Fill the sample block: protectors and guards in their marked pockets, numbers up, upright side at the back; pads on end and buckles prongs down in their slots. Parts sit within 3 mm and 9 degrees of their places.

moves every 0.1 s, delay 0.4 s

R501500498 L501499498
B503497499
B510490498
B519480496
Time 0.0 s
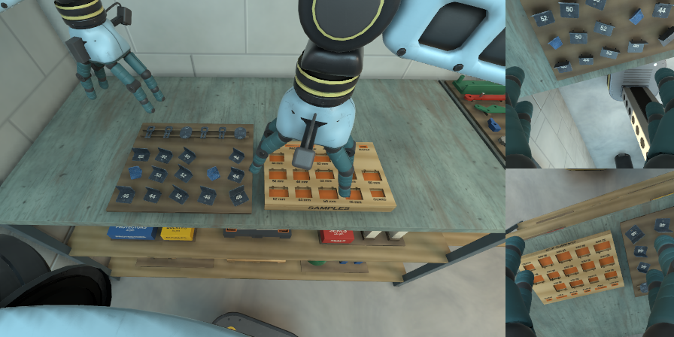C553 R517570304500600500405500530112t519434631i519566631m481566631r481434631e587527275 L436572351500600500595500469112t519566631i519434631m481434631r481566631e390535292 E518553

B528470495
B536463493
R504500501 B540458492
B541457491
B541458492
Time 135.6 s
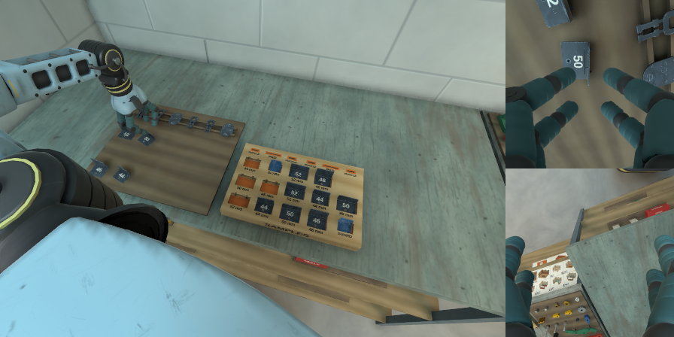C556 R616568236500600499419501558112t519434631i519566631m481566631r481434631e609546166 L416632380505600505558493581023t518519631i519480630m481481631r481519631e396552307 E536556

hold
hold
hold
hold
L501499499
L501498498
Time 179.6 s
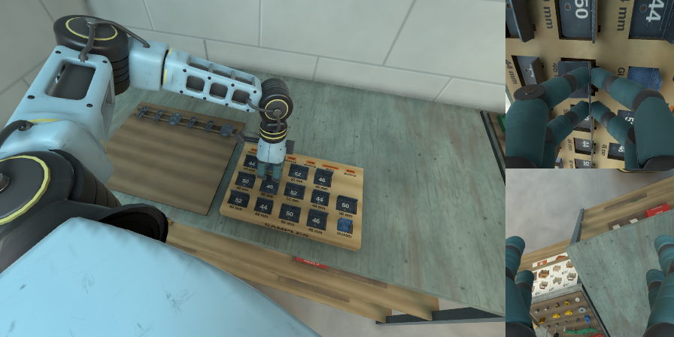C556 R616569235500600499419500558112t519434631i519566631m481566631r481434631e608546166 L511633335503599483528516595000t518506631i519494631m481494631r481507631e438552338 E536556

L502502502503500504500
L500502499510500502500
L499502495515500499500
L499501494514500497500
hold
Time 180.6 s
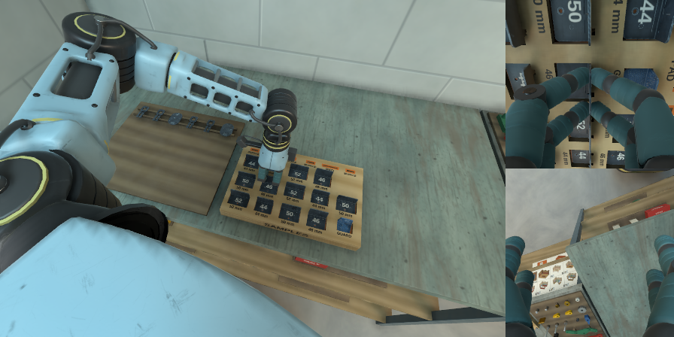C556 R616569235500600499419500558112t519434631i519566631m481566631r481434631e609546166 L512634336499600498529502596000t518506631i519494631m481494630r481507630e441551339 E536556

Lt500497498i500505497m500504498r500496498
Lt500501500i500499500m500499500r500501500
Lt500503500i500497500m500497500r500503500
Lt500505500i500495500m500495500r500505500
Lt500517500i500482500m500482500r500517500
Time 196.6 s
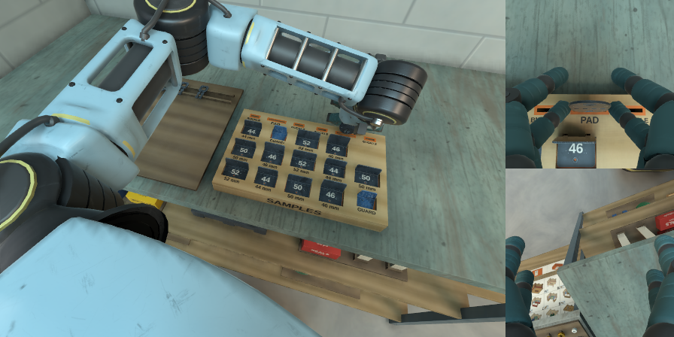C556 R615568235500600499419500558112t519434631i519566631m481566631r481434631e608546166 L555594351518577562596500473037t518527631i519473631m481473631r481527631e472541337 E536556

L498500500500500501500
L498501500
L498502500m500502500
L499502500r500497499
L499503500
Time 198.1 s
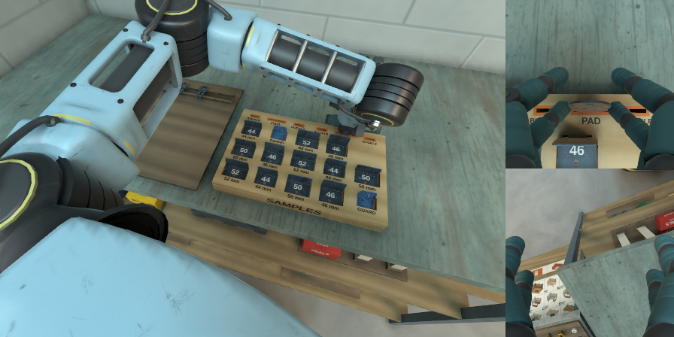C556 R615569235500600500419500558112t519434631i519566631m481566631r481434631e608546166 L555596351517577561596501473037t518527631i519473631m481473631r481527631e472542337 E536556

L500500499502500503500
L502501498505501508500
L503502496508501509500
L502503495509501506500
L501503495510501503500m500502500
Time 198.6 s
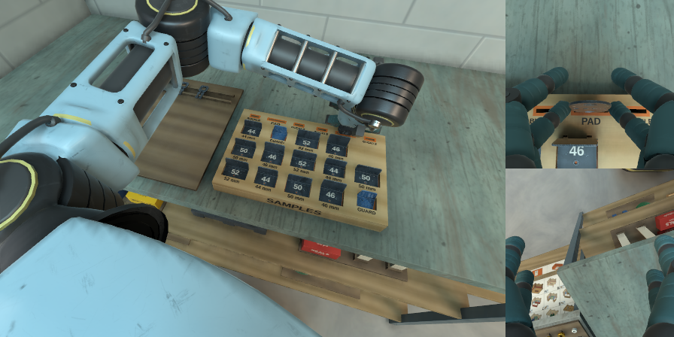C556 R615568235500600499419500558112t519434631i519566631m481566631r481434631e608546166 L555596351515577562596503473037t518527631i519473631m481474631r481527631e473542337 E536556

L499503496509501500500
L499502496508500499500
L500501496507500498500
L501501497
L501501498503500499500
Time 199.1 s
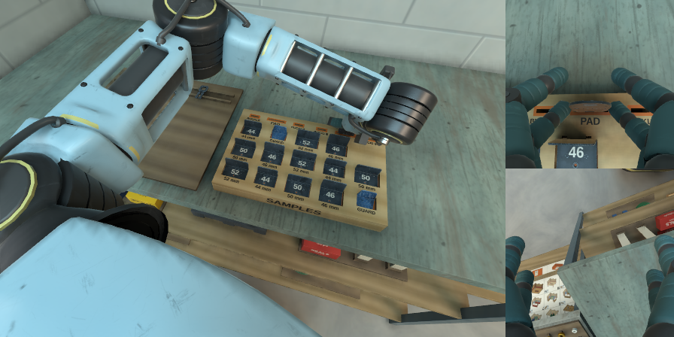C556 R615569235500600499419500558112t519434631i519566631m481566631r481434631e608546166 L556597350511570570595512472037t518527631i519473631m481473631r481527631e479542335 E536556

L500502499499500499500
L498502501496499498500
L496503501494499495500
L494504502494500491500
L494503501495500490500
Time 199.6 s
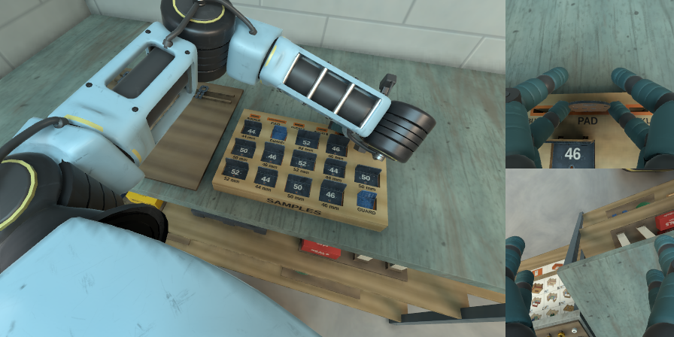C556 R615568235500600499419500558112t519434631i519566631m481566631r481434631e608546166 L557598349512566574596512473037t518527631i519473631m481472631r481526631e481542334 E536556

Lm500504499
hold
hold
hold
hold
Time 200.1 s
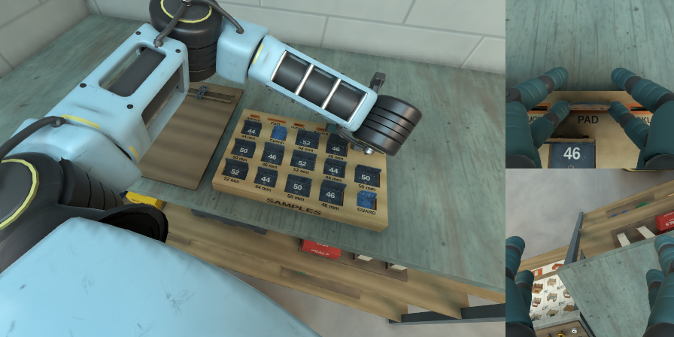C556 R615568235500600499419500558112t519434631i519566631m481566631r481434631e608546166 L555599350519570569596501473037t518527631i519473631m481473631r481527631e475543336 E536556

Lt500501500i500499500m500502500r500499500
Lt500506500i500494500m500496500r500505500
Lm500494500r500506500
Lm500494499r500507499
Lm500496500r500504500
Lr500501500
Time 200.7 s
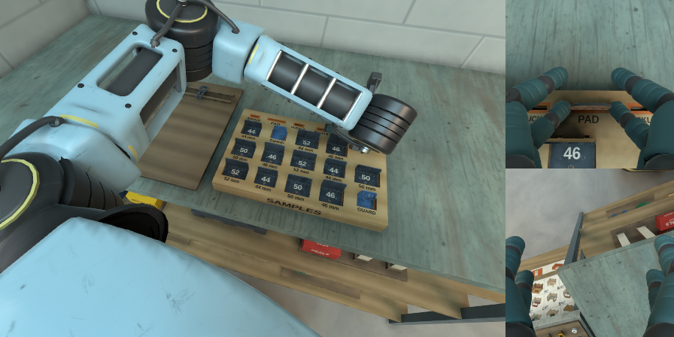C556 R615568235500600499419500558112t519434631i519566631m481566631r481434631e608546166 L555599350519570569596500473043t518530631i519471631m481472631r481529631e475544337 E536556

hold
hold
hold
L498499500
L498498500
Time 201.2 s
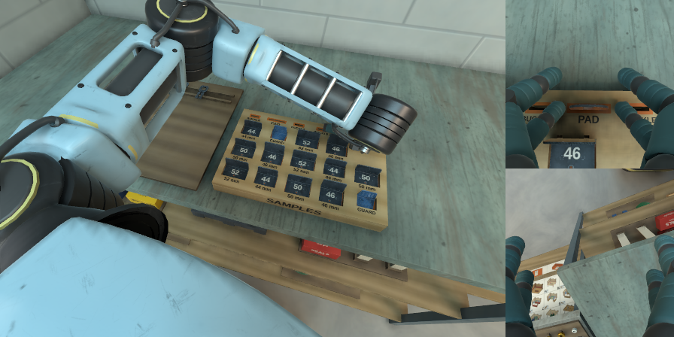C556 R615568235500600499419500558112t519434631i519566631m481566631r481434631e608546166 L555599350519570569596501473049t518533631i519468631m481467631r481533631e475544337 E536556

L499496500
L499493500
L498488501
L496483501
L488481505499500500500
L478482510497500501500
L465485516495500501500
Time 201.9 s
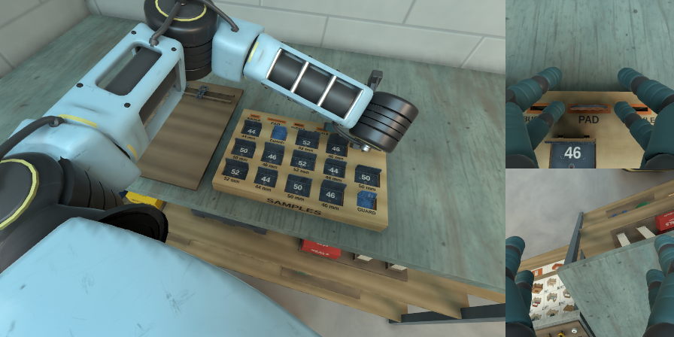C556 R615569235500600499419500558112t519434631i519566631m481566631r481434631e608546166 L555597350519570569596501473049t518533631i519468631m481467631r481533631e474543337 E536556

L452490521493500502500e448493507
L443494525492500502500e439494504
L438497528492500502500
L436498529491500503500
L435498529491500503500
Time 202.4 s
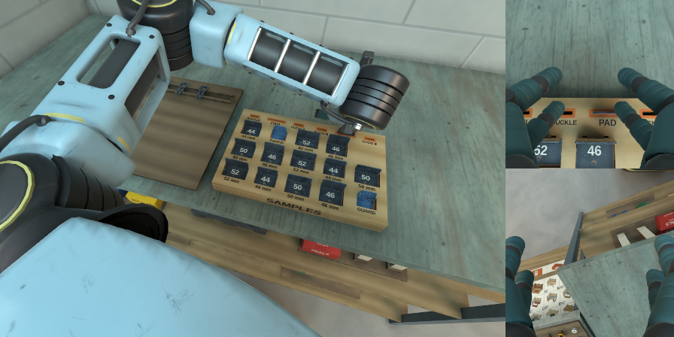C556 R615569235500600500419500558112t519434631i519566631m481566631r481434631e608546166 L546591354518573566596500473049t518533631i519468631m481467631r481533631e463540339 E536556

L435499529491500503500
L435499529491500503500
L435499529491500503500
L435499529491500503500
L435499529491500503500
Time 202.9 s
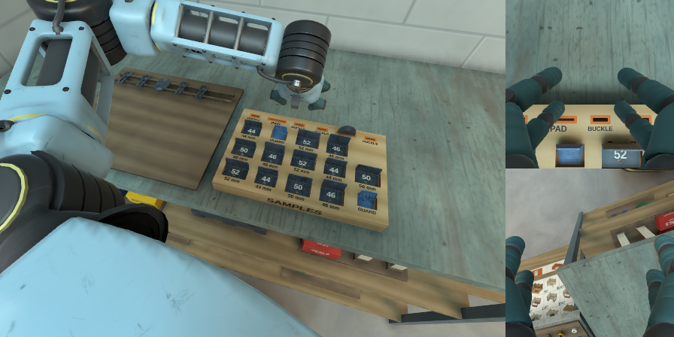C556 R615568235500600500419500558112t519434631i519566631m481566631r481434631e609546166 L518590367516582556596500472049t518533631i519468631m481467631r481533631e436540337 E536556

L435499529491500502500
L435499529491500502500
L435500529491500503500
L435499529491500503500
L436499529492500503500
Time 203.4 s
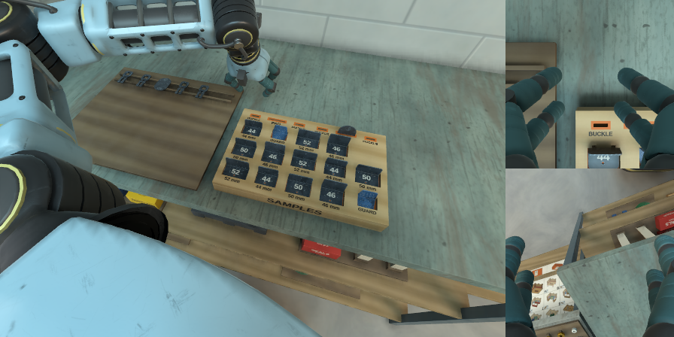C556 R616568235500600500419500558112t519434631i519566631m481566631r481434631e609546166 L493590378513589545596500472049t518533631i519468631m481467631r481533631e415544328 E536556

L436499529492500503500
L435499529492500503500
L435500529491500503500
L436502529491500503500
L438508527492500503500
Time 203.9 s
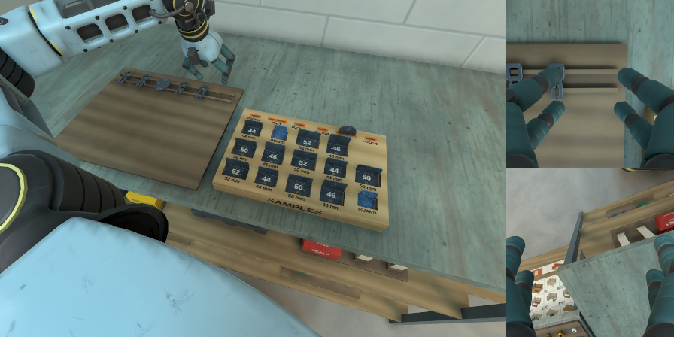C556 R616568235500600499419500558112t519434631i519566631m481566631r481434631e609546166 L467590390510594533596500471049t518533631i519468631m481467631r481533631e406547320 E536556

L443515525493500503500
L453521521494499503500
R500500499 L466526515e508499507
L479525509498500502500e506499505
L489521504e504500502
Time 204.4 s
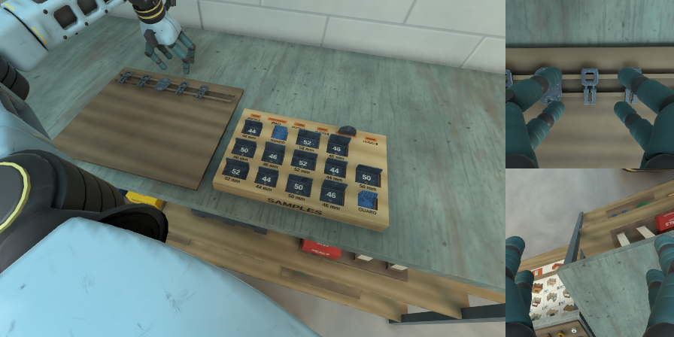C556 R616568235500600499419500558112t519434631i519566631m481566631r481434631e609546166 L444593400508597522596499471049t518533631i519468631m481467631r481533631e406547320 E536556

L495513501500500501500e502501501
Le501501501
L500502499
hold
L500500499
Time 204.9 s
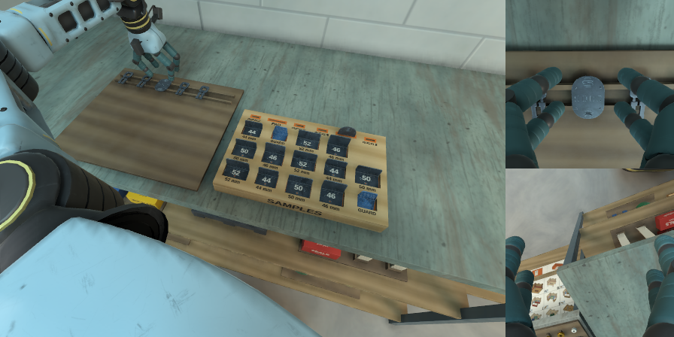C556 R616569235500600499419501558112t519434631i519566631m481566631r481434631e609546166 L435602404506598518596500471049t518533631i519468631m481467631r481533631e408548322 E536556

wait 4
L501499499
hold
hold
hold
L500500498t500499500i500501500m500501500r500499500
L499504498t500497500i500504500m500504500r500496500
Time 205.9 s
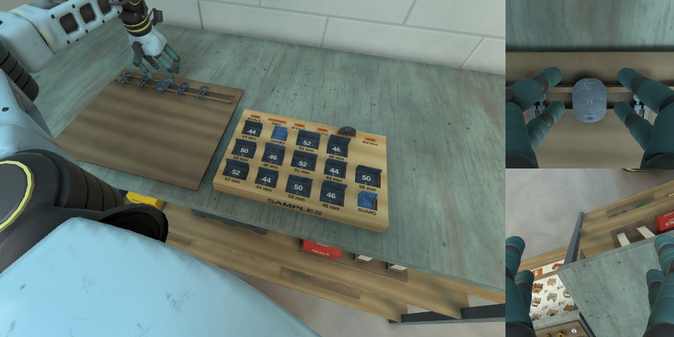C556 R616569235500600499419501558112t519434631i519566631m481566631r481434631e609546166 L435603404505598518596500472049t518533631i519468631m481467631r481533631e408548322 E536556

L498508497500499500500t500493499i500510499m500510499r500490499
L498511497t500499500i500501500m500501500r500499500
L499511498
L500509499
L500506499
hold
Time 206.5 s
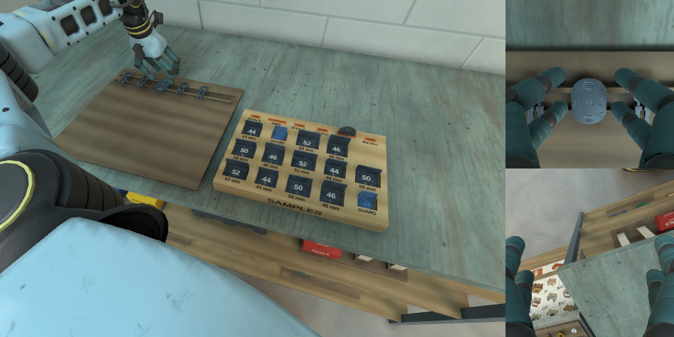C556 R616569235500600499419501558112t519434631i519566631m481566631r481434631e609546166 L435606404505598518596500472040t518529631i519473631m481472631r481528631e408548321 E536556

L500501499i500499500
hold
hold
Lt500496500i500504500m500504500r500496500
Lt500496499i500505499m500505499r500495499
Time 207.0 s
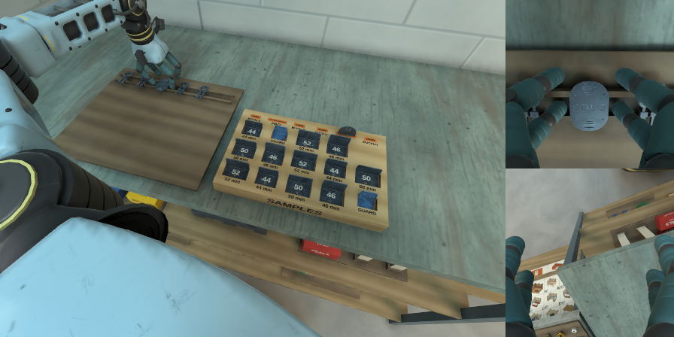C556 R616569235500600499419501558112t519434631i519566631m481566631r481434631e609546166 L435608404505598518596500472045t518530631i519469631m481469631r481531631e408549321 E536556

Lt500497500i500504500m500504500r500496500
Lt500497499i500504499m500504499r500495499
L500499499501500500500t500497500i500504500m500504500
L499495498506500498500t501500500i500500501m500501500r500500501
L499491498512500496500m500501501
L499486498518500495500
L500485500521500494500t500501500i500499500r500499500
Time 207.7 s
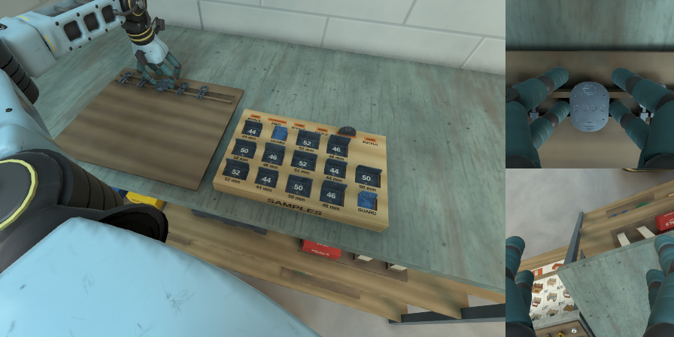C556 R616569235500600499419501558112t519434631i519566631m481566631r481434631e609546166 L435608404505598518596500472035t518526631i519475630m481473631r481527631e408549321 E536556

L501487502523500493500e478508469
L502490504525500492500e480511470
L502494505525500492500
L502498504524500493500m500501499
L500502499523500493500r500498499
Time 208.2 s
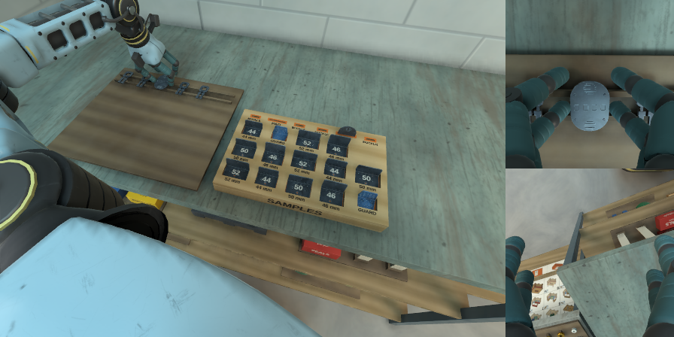C556 R616569235500600499419501558112t519434631i519566631m481566631r481434631e609546166 L435604405511591540596500473037t519527631i519474631m481473632r481528632e400550312 E536556

L499504494522500493500
L498503490516501495500
L498501490
L498497490503501499500m500502500
L498495490499500500500
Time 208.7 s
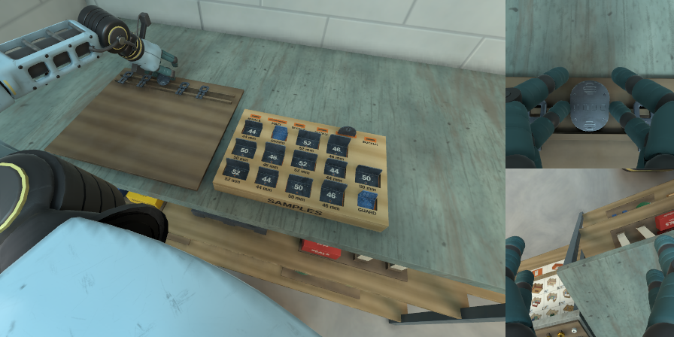C556 R616569235500600499419501558112t519434631i519566631m481566631r481434631e609546166 L435603407518572567596500473037t519527631i519473631m481473631r481527631e393554301 E536556

L497493489
L497493488497500501500
L496494488497500501500
L496497488497500501500
L497499489497500501500
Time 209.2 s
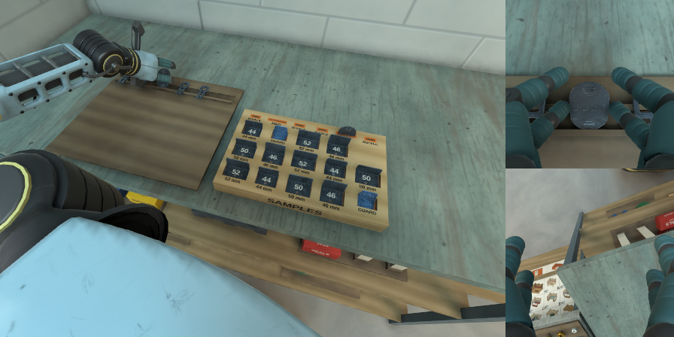C556 R616569236500600499419501558112t519434631i519566631m481566631r481434631e609546167 L435602403520567572596500472037t519527631i519473631m481473631r481527631e390555295 E536556

L498499491497500501500
L499500494
L499499496
L499492498
L500483499m500502499
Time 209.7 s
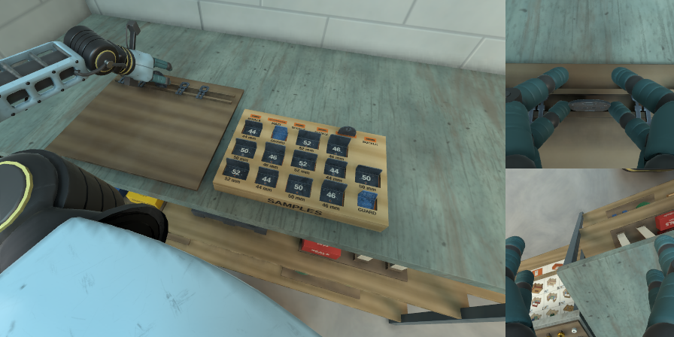C556 R616569236500600499419501558112t519434631i519566631m481566631r481434631e609546167 L433601399519570569596500473037t519527631i519473631m481473631r481527631e389555292 E536556

L504473498e500501500
L510466496r500498500e501503502
L522465491499500500500m500502500
L534470486
L546480480498500500500
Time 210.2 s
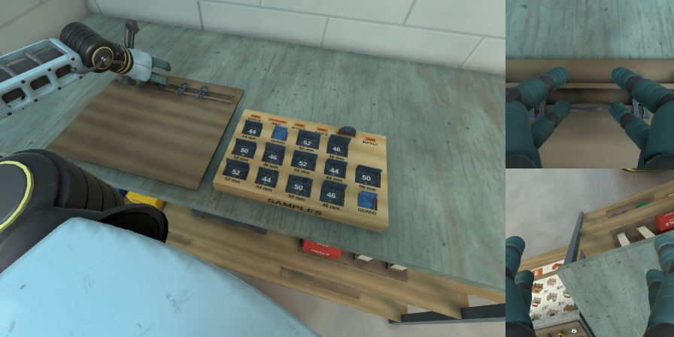C556 R616569236500600499419501558112t519434631i519566631m481566631r481434631e609546167 L434597398519571568596500473037t519527631i519473631m481473631r481527631e389554292 E536556

L555488476
L561494473498500500500
L564497471498501500500
L564499470498501500500
L564499470498501500500
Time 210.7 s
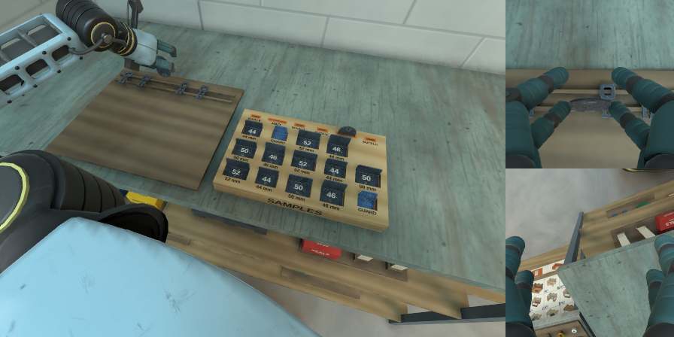C556 R616569236500600499419501558112t519434631i519566631m481566631r481434631e609546167 L445587394519572567596500473037t519527631i519473631m481473631r481527631e390554295 E536556

L564499470498500500500
L564500470498500501500
L564500471498500501500
L564499471
L564499470498500500500e549487544
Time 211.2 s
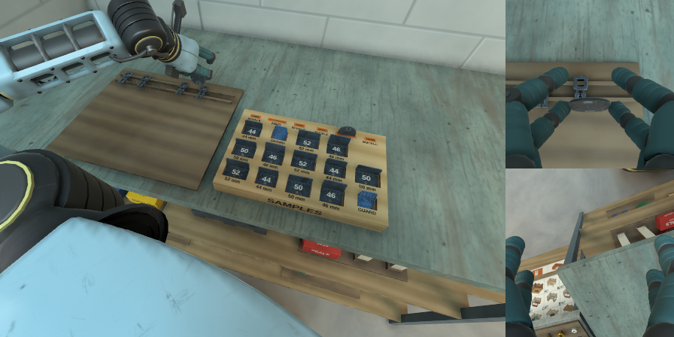C556 R616569236500600499419501558112t519434631i519566631m481566631r481434631e609546167 L473586381519574565596500473037t519527631i519473631m481473631r481527631e396550308 E536556

L564500470498501500500e554485542
L559503472498501500500
L553508475498501500500
L541515480
L528520486499500500500
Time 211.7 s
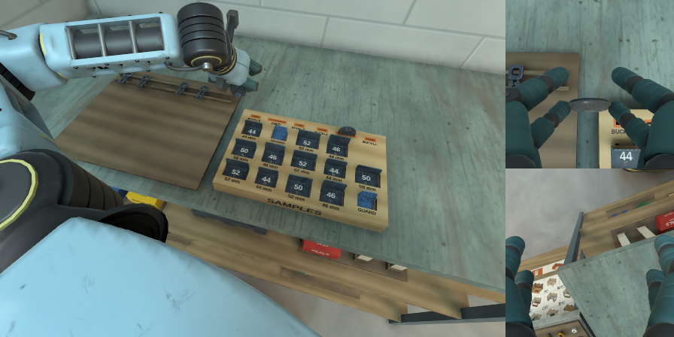C556 R616569235500600499419501558112t519434631i519566631m481566631r481434631e609546166 L496586371518575563596500473037t519527631i519473631m481473631r481527631e413546326 E536556

L516520492
L507517495
hold
L500505499
hold
